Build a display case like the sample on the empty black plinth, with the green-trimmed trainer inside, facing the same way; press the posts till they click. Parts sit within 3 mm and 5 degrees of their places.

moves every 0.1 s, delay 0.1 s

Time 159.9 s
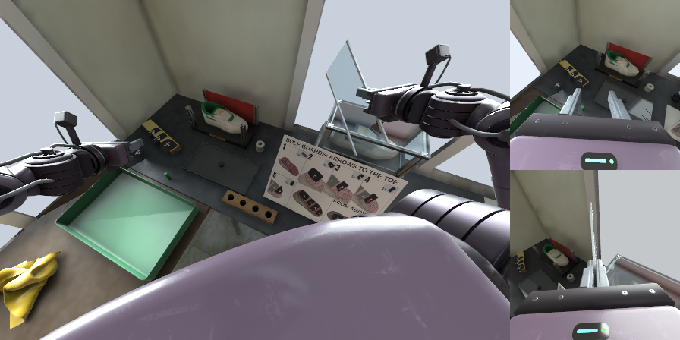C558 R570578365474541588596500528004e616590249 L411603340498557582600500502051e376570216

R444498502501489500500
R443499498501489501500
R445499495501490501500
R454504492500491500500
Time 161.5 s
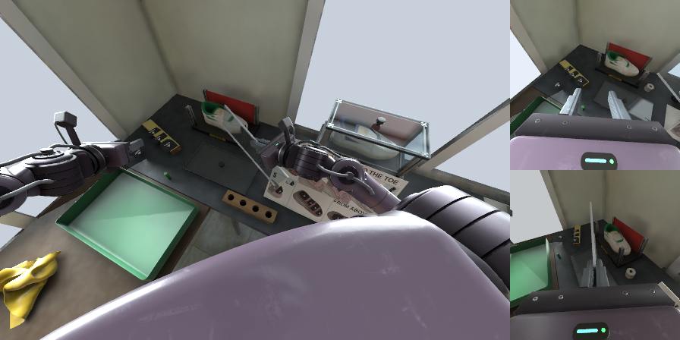C558 R499616348437544564571500570004e606605261 L411603340498557582600500502051e376570215

R481541476498494499500e488508487
R483536479499495499500
R488527484499496499500
R493517489
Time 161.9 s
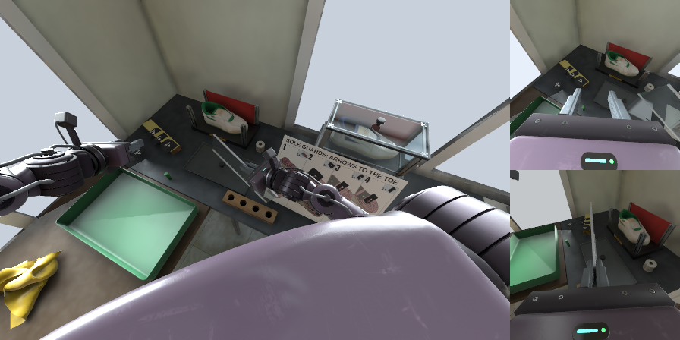C558 R490634338432546557565500576004e601609254 L411604340499557582600500502051e376570216

R497509493500499500500
R499505496500499500500
R500502497
hold
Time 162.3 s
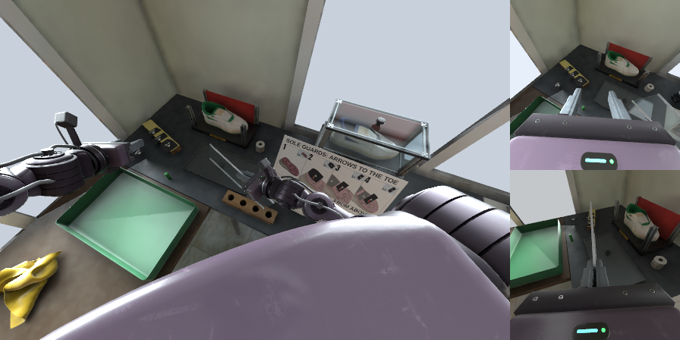C558 R488640335431547555563500578004e600609253 L411604340499557582600500502051e376570215

hold
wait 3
R502499499
hold
hold
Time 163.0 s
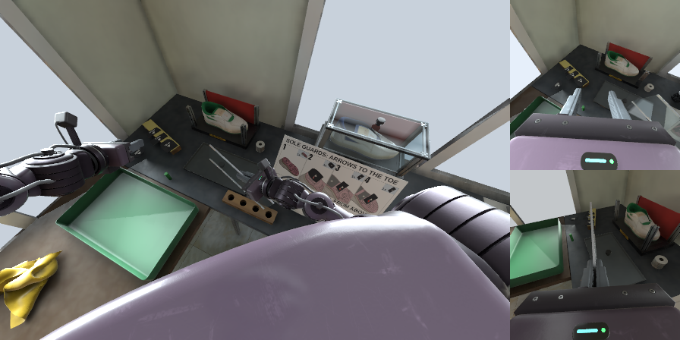C558 R488640335431547555562500578004e600609253 L411604340499557582600500502051e376570215

hold
B505504495
B514511485
B525520474
B535528464
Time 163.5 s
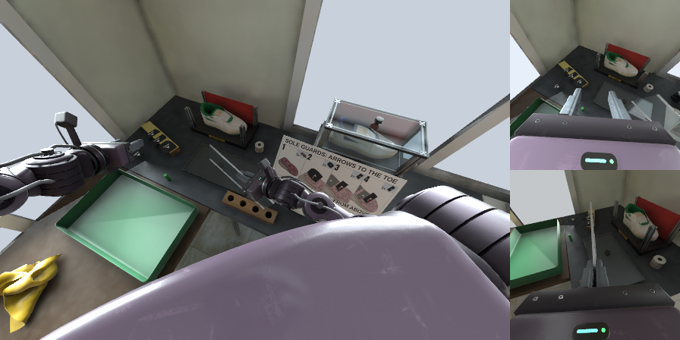C558 R487640336431547555562500578004e598610254 L411603340498557582600501502051e374570217

R495500503 B543533457
B547535454
B547535454
B543532457
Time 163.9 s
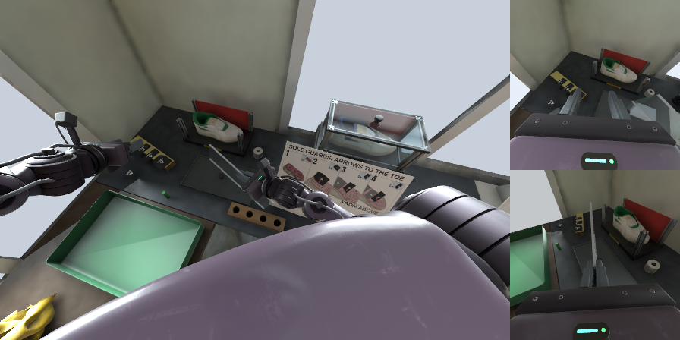C558 R488640336431547555562500578004e600610253 L411604340499557582600500502051e377570216

B536527463
B527520472
B515512483
hold
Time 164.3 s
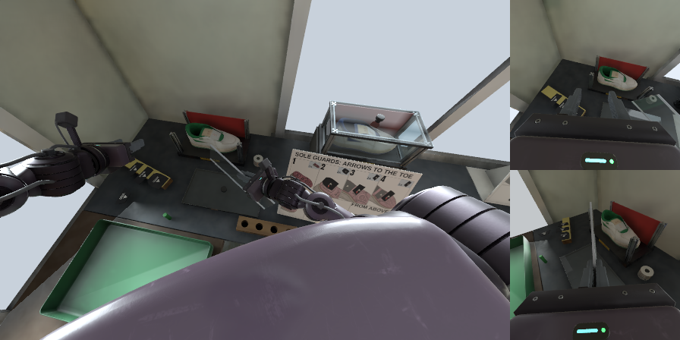C558 R489640334431547555562500578004e602609251 L412604339499557582600500502051e378570214

hold
hold
hold
hold
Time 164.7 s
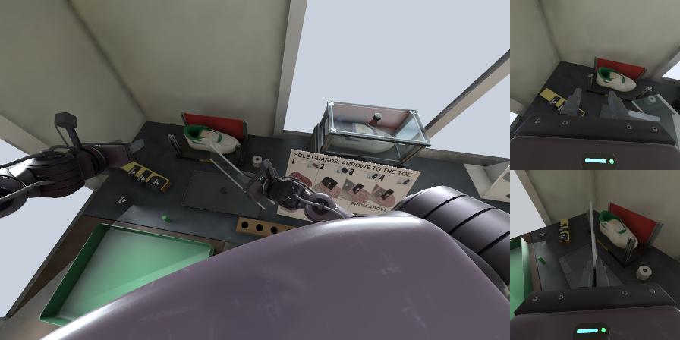C558 R488640335431547555562500578004e600609253 L411603340498557582600500502051e376570216

hold
hold
hold
hold
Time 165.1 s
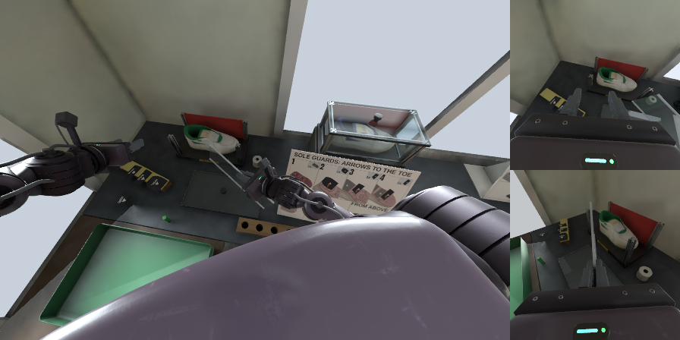C558 R488640335431547555562500578004e600609252 L411604340499557582600500502051e377570215

hold
R492496507500497499500
R481492517499494497500
R472488526498492496500
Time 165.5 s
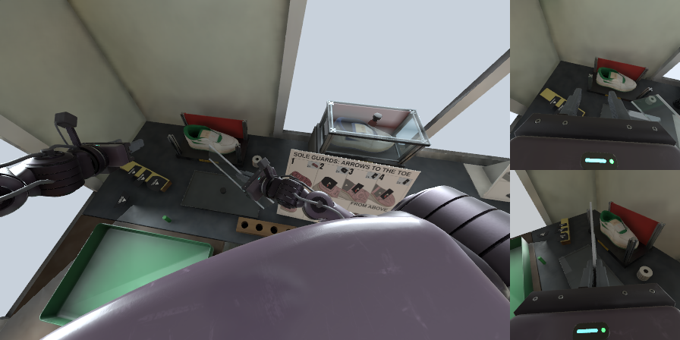C558 R486640336430548554561500579004e599610256 L411603340498557582600500502051e376570216

R467486530497490495500e466517556
R465484531497488494500e457513560
R465483530498488494500
R464483530498489494500
